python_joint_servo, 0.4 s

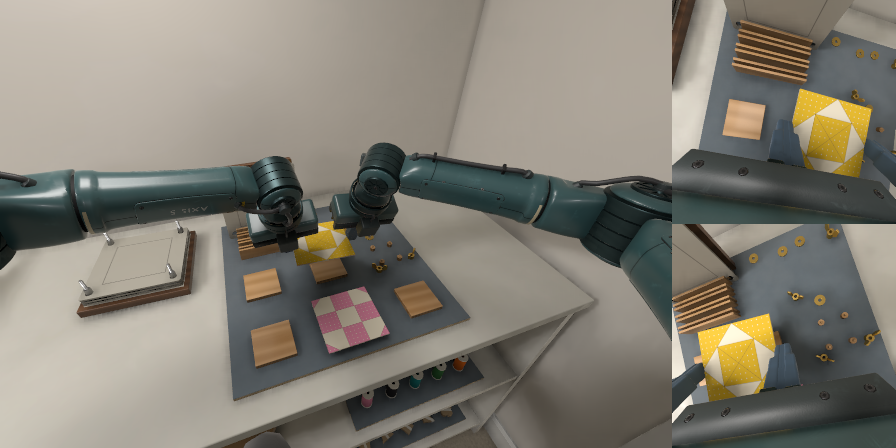R joints 80 38 -83 96 64 -74 57, 570 -143 106, 42 9 -90, 6 -100 -7, 0. L joints 94 11 -102 83 -110 71 84, 560 -12 105, 43 -2 -90, 9 -99 6, 0. Torso joints 336. Base. Head -12 38. Camera 114 -18 497, 77 -16 -61, -20 -98 0
right.servo_j([1.399, 0.660, -1.454, 1.670, 1.114, -1.287, 1.001])
right.gripper.move(0.000)
left.servo_j([1.637, 0.184, -1.781, 1.446, -1.915, 1.242, 1.462])
left.gripper.move(0.000)
torso.move(0.336)
base.move(0.000, 0.000, 0.000)
head.move(-0.201, 0.660)

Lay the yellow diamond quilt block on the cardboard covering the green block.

right.servo_j([1.397, 0.652, -1.450, 1.672, 1.121, -1.275, 1.000])
left.servo_j([1.635, 0.182, -1.774, 1.448, -1.914, 1.226, 1.461])
base.move(-0.003, 0.050, 0.026)
head.move(-0.200, 0.659)
